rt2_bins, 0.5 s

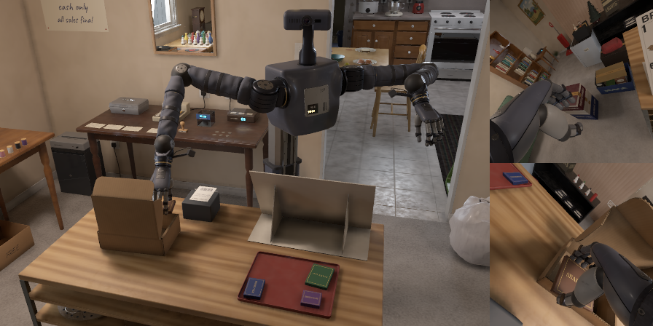R 110 -668 120, 1 0 -100, 82 -57 1, 74, tips 14 3 125, 21 92 125, 4 93 125, -12 90 121, -28 88 109. L 499 196 305, 14 -4 -99, -94 31 -14, 41, tips 15 -19 124, 21 -75 125, 4 -75 125, -12 -76 122, -28 -77 109. Base. Camera 1455 -1109 945, -78 45 -43, 51 86 -3

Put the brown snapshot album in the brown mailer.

0 107 62 114 128 128 106 98 129 128 128 128 128 128 128 128 128 128 126 128 128 128 128 128 128 128 128 128 128 146 128 128 128 128 128 128 128 128 128 128 128 128 128 128 128 128 128 128
